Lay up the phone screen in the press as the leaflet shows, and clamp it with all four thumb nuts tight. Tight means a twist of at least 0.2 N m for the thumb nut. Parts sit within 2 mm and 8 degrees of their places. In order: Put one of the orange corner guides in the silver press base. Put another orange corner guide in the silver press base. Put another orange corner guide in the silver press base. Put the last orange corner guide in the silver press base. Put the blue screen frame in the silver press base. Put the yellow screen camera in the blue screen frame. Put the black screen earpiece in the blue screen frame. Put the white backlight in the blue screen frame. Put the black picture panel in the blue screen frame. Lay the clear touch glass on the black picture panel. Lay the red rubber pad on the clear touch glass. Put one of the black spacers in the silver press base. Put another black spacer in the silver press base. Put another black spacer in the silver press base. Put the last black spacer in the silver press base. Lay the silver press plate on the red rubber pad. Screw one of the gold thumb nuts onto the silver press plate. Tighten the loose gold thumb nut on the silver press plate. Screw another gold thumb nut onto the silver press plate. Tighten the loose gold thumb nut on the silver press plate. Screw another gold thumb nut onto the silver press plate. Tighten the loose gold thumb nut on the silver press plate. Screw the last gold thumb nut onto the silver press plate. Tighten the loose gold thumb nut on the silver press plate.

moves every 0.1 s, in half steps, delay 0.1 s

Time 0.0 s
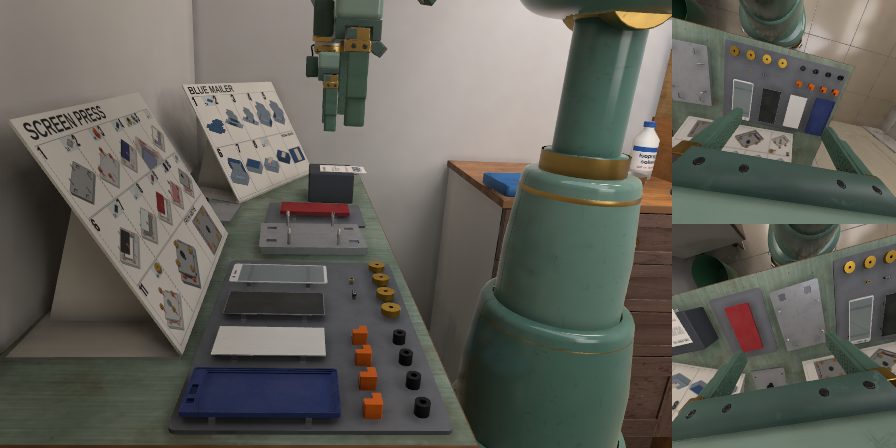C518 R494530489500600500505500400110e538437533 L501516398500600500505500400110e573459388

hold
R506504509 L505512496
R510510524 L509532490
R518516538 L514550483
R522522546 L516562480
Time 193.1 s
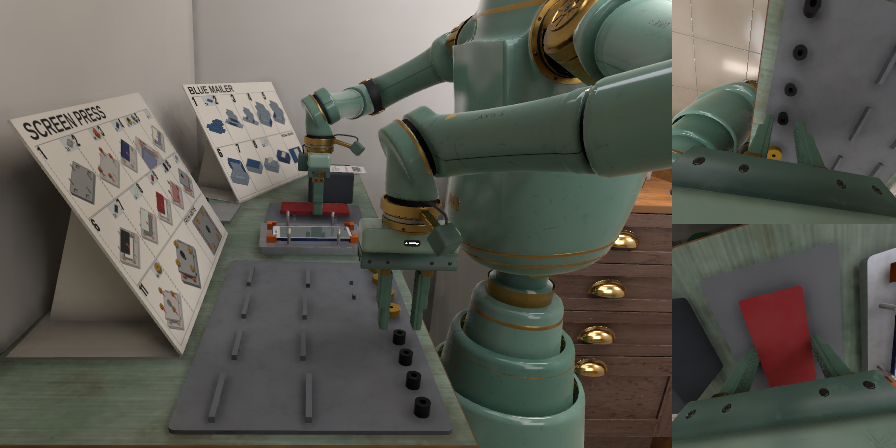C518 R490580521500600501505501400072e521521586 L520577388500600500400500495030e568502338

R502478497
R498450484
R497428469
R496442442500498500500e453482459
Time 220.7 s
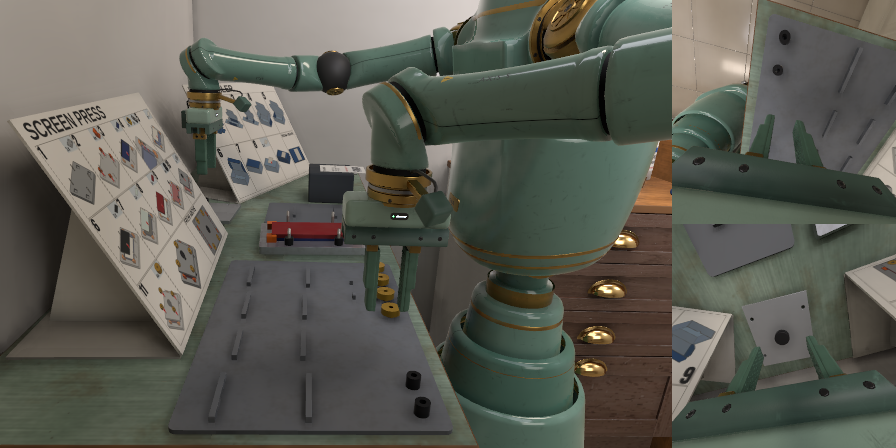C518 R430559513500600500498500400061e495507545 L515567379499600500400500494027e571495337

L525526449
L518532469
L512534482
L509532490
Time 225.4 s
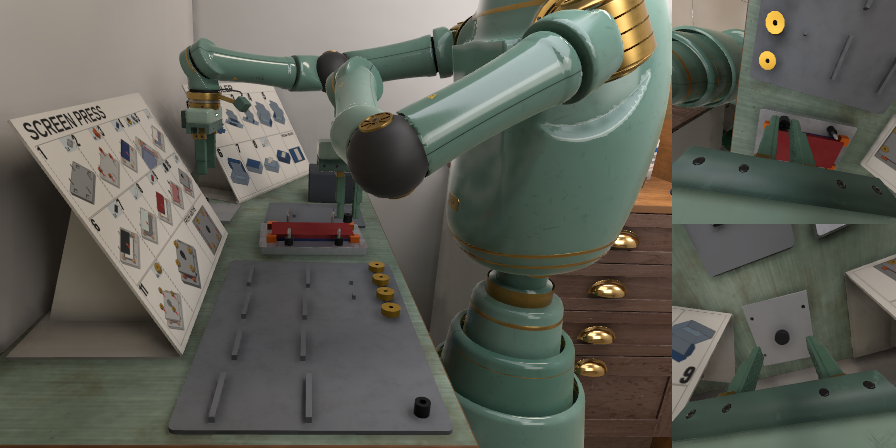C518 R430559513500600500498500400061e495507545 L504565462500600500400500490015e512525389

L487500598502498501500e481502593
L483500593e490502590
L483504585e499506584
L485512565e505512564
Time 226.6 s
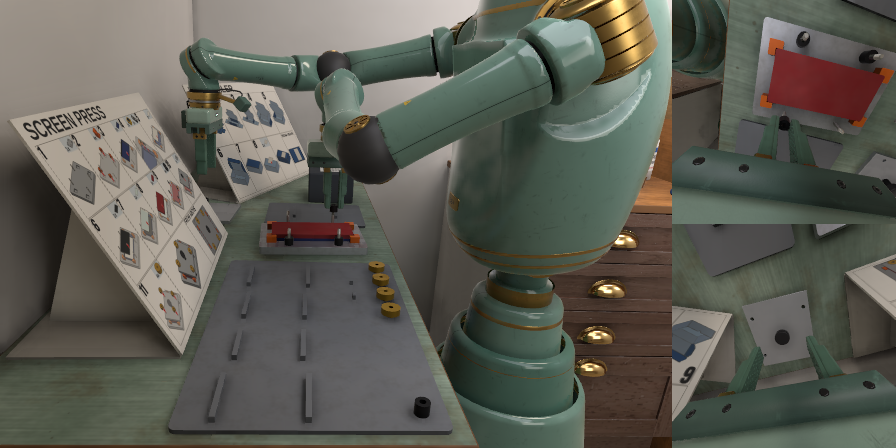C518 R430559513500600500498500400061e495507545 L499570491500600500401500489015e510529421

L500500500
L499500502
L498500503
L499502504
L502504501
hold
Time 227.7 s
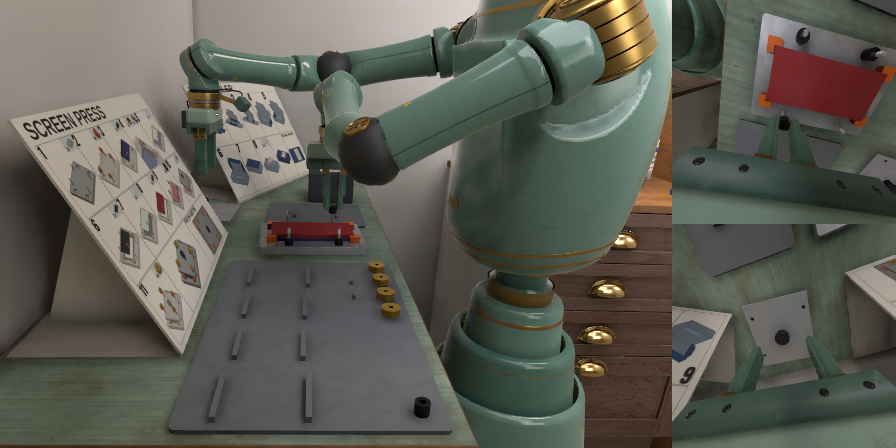C518 R430559513500600500498500400061e495507545 L498571492500600500401500489015e510529421

L501508498
L502512501
L502516501
L503518499
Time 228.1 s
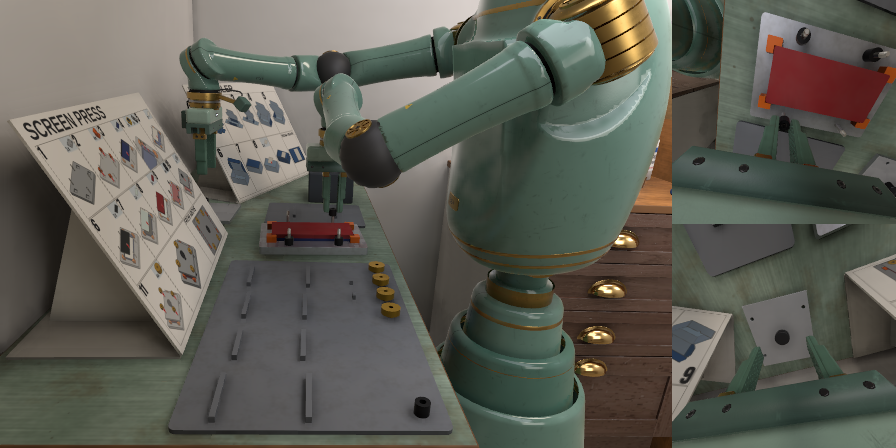C518 R430559513500600500498500400061e495507545 L498572492500600500401500489015e511530421

L501524498
L500518500
L500510500
hold
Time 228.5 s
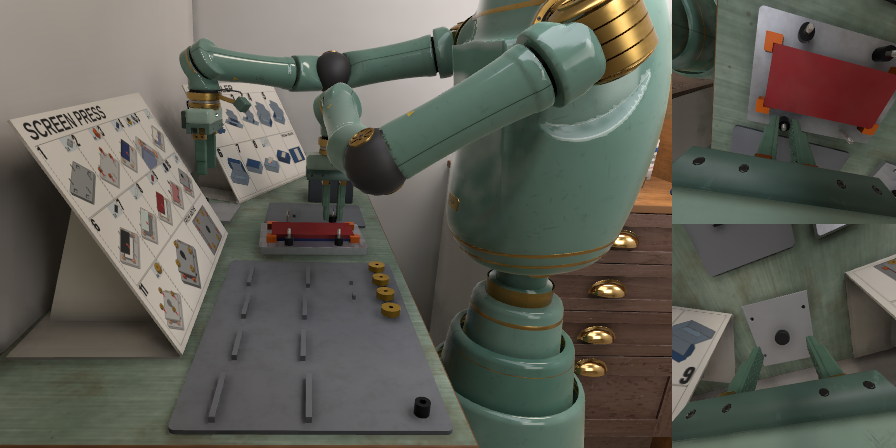C518 R430559513500600500498500400061e495507545 L498576492500600500401500489016e513533421

hold
hold
L501498498500498500506
hold
hold
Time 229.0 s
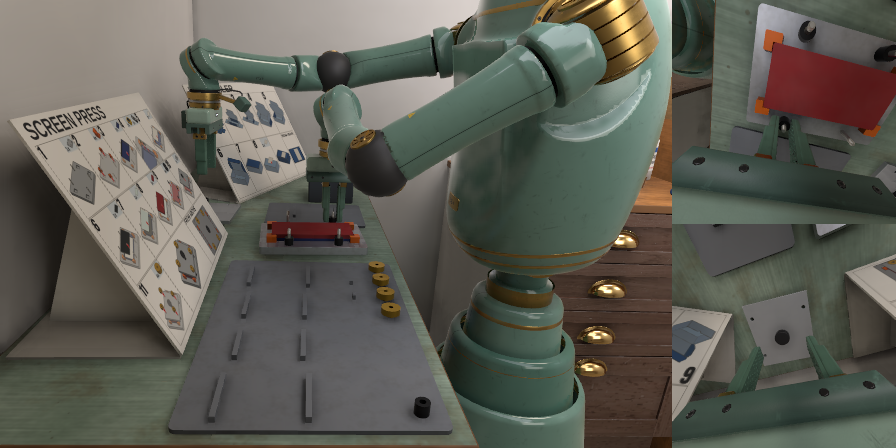C518 R430559513500600500498500400061e495507545 L498577491500600500401500489020e513533421

hold
hold
hold
L500490500
L500478500
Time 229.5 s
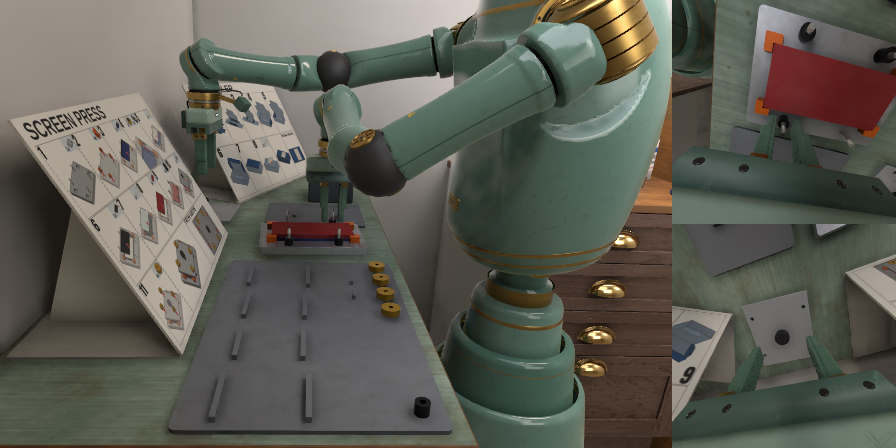C518 R430559513500600500498500400061e495507545 L498577491500600500401500488022e513533421

L500466500
L502460494500500500504
L506462466e485480468
L512470436e489486437
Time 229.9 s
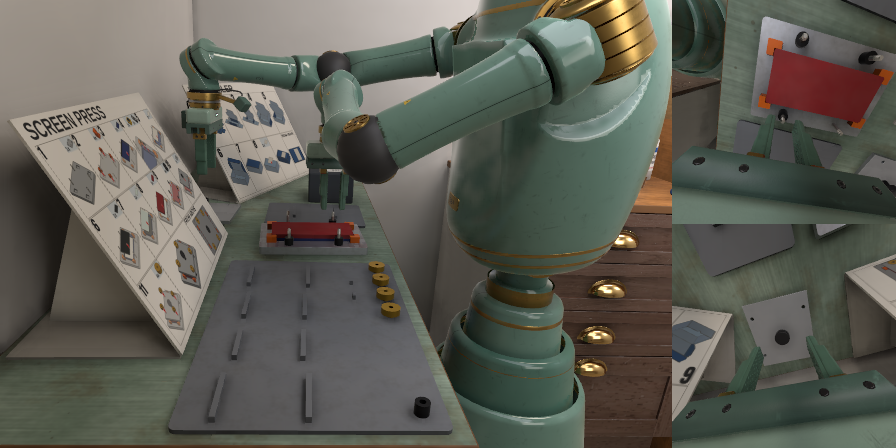C518 R430559513500600500498500400061e495507545 L499569490499600500401500489026e510528420

L517484415e498492417
L519494407498502499500e508498409
L522500404e517502407
L520502402498502499505e526500404
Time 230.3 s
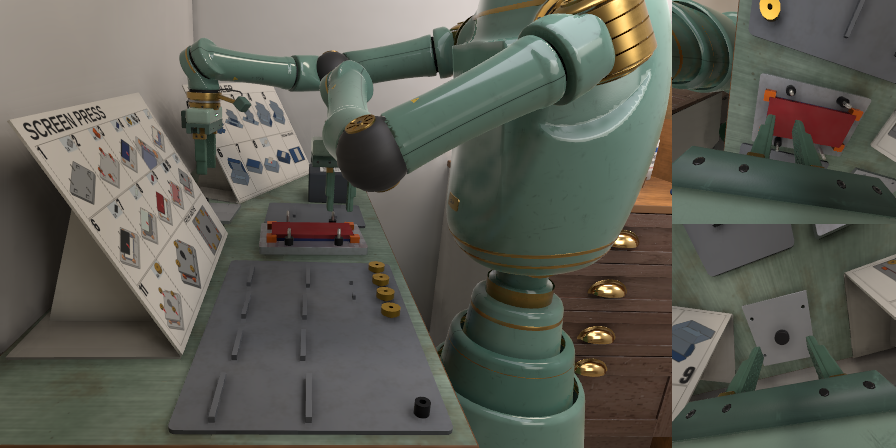C518 R430559513500600500498500400061e495507545 L502566472499600501401499489026e509527404

L519502400e533500404
L519502400e542500405
L517504403498502499497e548498412
L518502406e554496413
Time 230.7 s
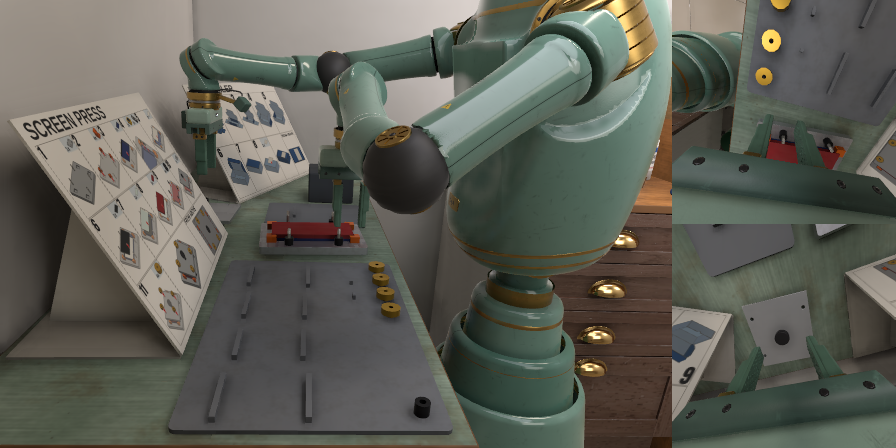C518 R430559513500600500498500400061e495507545 L506566450499600501400499490031e516527383

L518502406e561494416
L517504403e569490419
L518502401498502499500e577486422
L520502402
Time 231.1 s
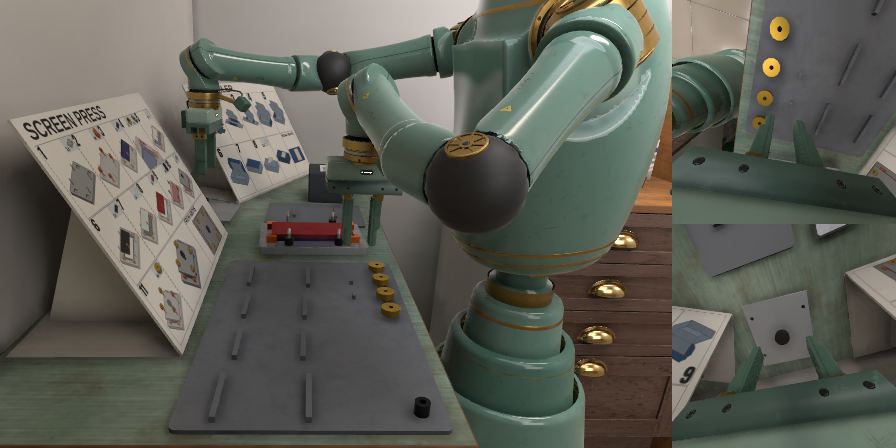C518 R430559513500600500498500400061e495507545 L509567430500600501400500491028e530526364

L522502404
L522502406
L518500406500502500500
L516498405
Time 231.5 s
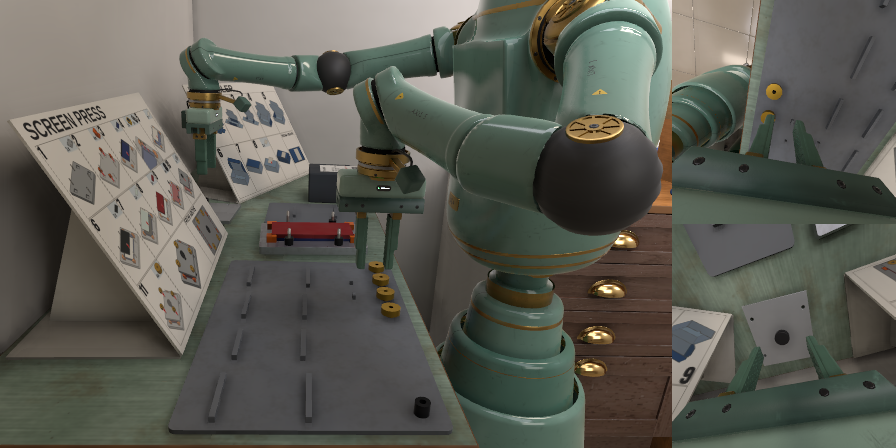C518 R430559513500600500498500400061e495507545 L513567409500600500400500492028e549520349

L515496406
L514496408498502499500
L514496408
L516498405
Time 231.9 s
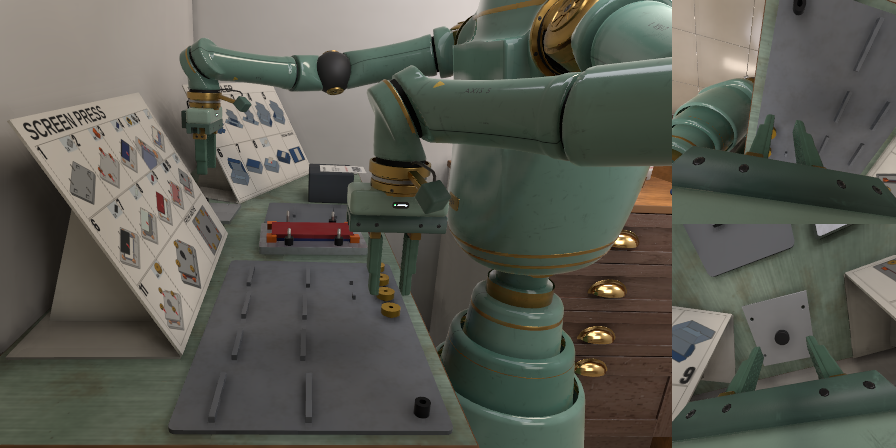C518 R430559513500600500498500400061e495507545 L516567388500600500400500494028e566505339

L521500401
L521500401500502500500
L518510409
L514522425
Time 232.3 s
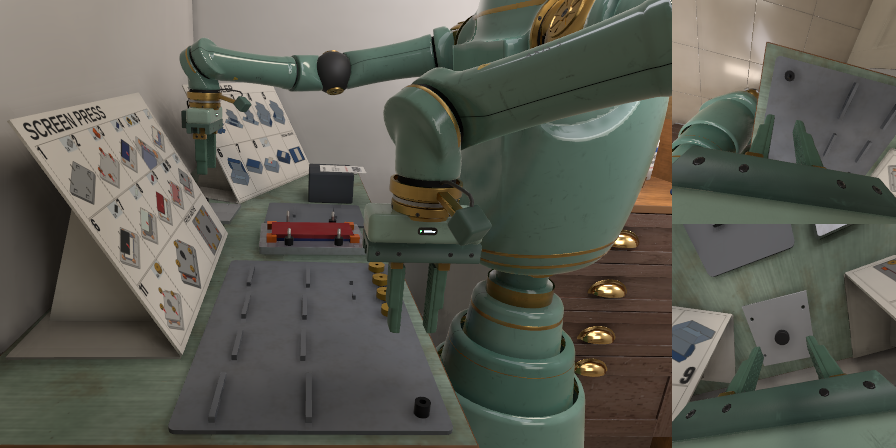C518 R430559513500600500498500400061e495507545 L520567367500600500400500494028e577484336

L510530446
L508536467
L505534482
L502526489499500502500
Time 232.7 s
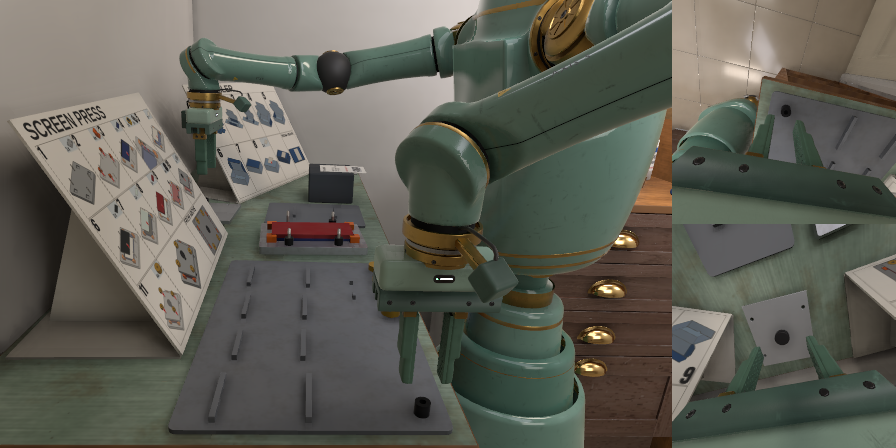C518 R430559513500600500498500400061e495507545 L522575356501600501400501495028e579480337

L501522496
L499520497
L500516500
L502510501
